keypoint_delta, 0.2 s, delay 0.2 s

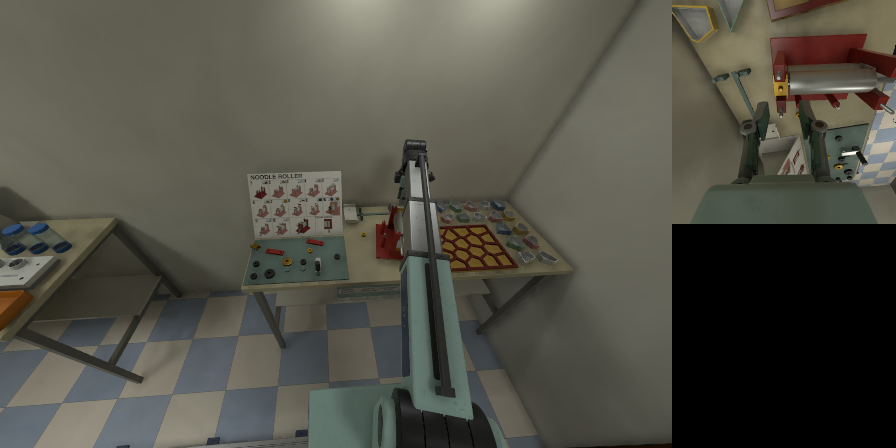R 283 599 777, 0 100 0, -11 0 -99, 39. Base. Camera 791, 0 69 72, 100 0 0

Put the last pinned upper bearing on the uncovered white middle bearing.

R405498472505500504497500496 B500500500
